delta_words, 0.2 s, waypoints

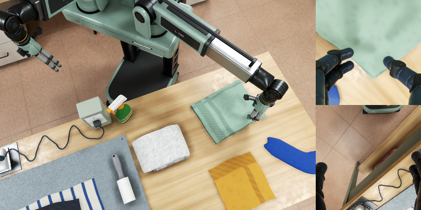R -509 872 516, 0 100 0, 91 0 -41, 126, tips 0 -75 146, 12 74 147, -12 74 147. L 422 1067 351, 0 100 0, 34 0 94, 45, tips 0 32 146, 12 -30 147, -12 -30 147. Camera 2008, -2 94 34, 100 2 0

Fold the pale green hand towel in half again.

R right 0 L right 14 down 6 near 2 cw 21 open 1t500500500i500500500m500500500
